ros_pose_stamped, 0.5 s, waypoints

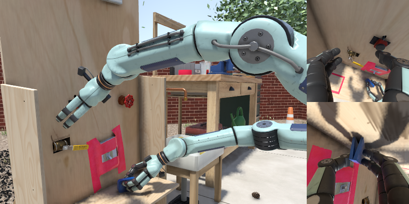R 978 -52 44, 68 47 -56, -69 68 -27, 18, tips 0 -19 175, 15 22 178, -15 20 178. L 974 218 386, 84 -2 -55, 26 -87 42, 100, tips 0 62 177, 15 -60 178, -15 -60 178. Camera 299 706 477, 58 -81 -7, -81 -58 1
right_pose: {position: {x: 0.9784, y: -0.0522, z: 0.0441}, orientation: {x: -0.398, y: 0.789, z: 0.062, w: 0.463}}
right_gripper: {position: 0.0178}
right_thumb: {thumb_x: 0.0000, thumb_y: -0.0194, thumb_z: 0.1754}
right_index: {index_x: 0.0152, index_y: 0.0218, index_z: 0.1779}
right_middle: {middle_x: -0.0152, middle_y: 0.0201, middle_z: 0.1775}
left_pose: {position: {x: 0.9741, y: 0.2176, z: 0.3863}, orientation: {x: 0.852, y: 0.219, z: 0.458, w: 0.128}}
left_gripper: {position: 0.0998}
left_thumb: {thumb_x: 0.0000, thumb_y: 0.0622, thumb_z: 0.1765}
left_index: {index_x: 0.0152, index_y: -0.0601, index_z: 0.1784}
left_middle: {middle_x: -0.0152, middle_y: -0.0601, middle_z: 0.1784}

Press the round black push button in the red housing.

right_pose: {position: {x: 0.9784, y: -0.0523, z: 0.0436}, orientation: {x: -0.398, y: 0.789, z: 0.062, w: 0.463}}
right_gripper: {position: 0.0032}
right_thumb: {thumb_x: 0.0000, thumb_y: -0.0109, thumb_z: 0.1726}
right_index: {index_x: 0.0152, index_y: 0.0122, index_z: 0.1748}
right_middle: {middle_x: -0.0152, middle_y: 0.0126, middle_z: 0.1752}
left_pose: {position: {x: 0.9882, y: 0.2178, z: 0.3862}, orientation: {x: 0.851, y: 0.220, z: 0.459, w: 0.128}}
left_gripper: {position: 0.1003}
left_index: {index_x: 0.0152, index_y: -0.0605, index_z: 0.1783}
left_middle: {middle_x: -0.0152, middle_y: -0.0605, middle_z: 0.1783}
